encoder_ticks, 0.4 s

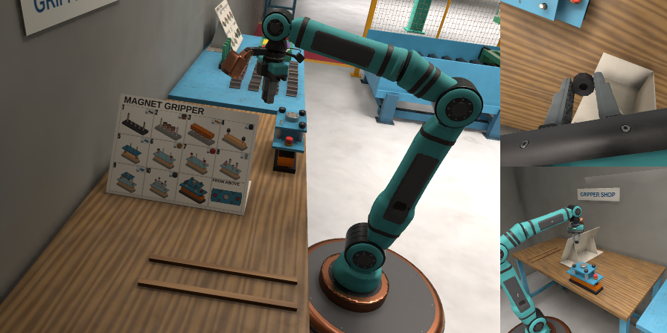R joints 17 -15 96 1 98 -42, 472 -127 276, 1 1 -100, -41 91 0, 26. Base. Camera 623 1075 745, -9 -85 -52, -99 4 11
2247,1879,3145,2055,3164,1574,26,0,0,2048

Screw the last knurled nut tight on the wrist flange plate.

2393,1846,3224,2049,3124,1256,16,0,0,2048
